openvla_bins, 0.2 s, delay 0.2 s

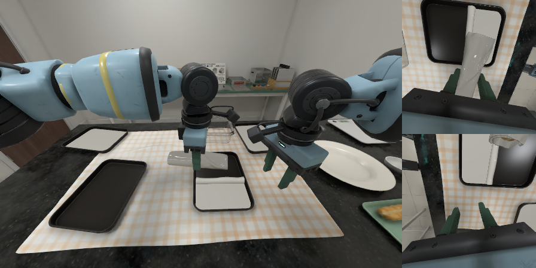R 190 105 342, 1 82 57, -31 -54 78, 44. L -9 72 383, 0 82 57, -10 57 -82, 40. Base. Head 0 35. Camera 405, 0 -82 -57

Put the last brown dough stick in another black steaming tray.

128 128 128 128 128 128 102 128 128 128 128 128 128 88 128 121 128 128 128
